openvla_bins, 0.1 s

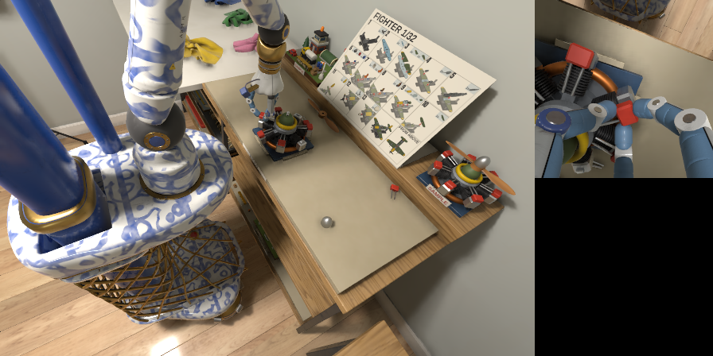R -10 -201 794, -10 60 79, -31 -77 55, 18, tips 0 -17 146, 16 9 146, -14 8 146. Base. Camera 1451, 10 -60 -80

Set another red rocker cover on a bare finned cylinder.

128 130 130 128 128 128 6 128 128 128 128 128 128 128 128 128 128 128 128
